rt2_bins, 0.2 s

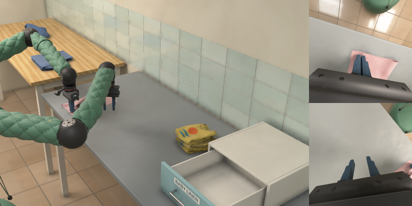R 710 -368 111, 0 0 -100, -77 64 0, 36. L 612 -112 22, 0 0 -100, -1 100 0, 2. Base. Camera -136 -1909 1020, 53 72 -45, 81 -59 1

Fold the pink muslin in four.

0 128 128 128 128 128 128 172 128 126 126 128 128 128 203 128 128 128
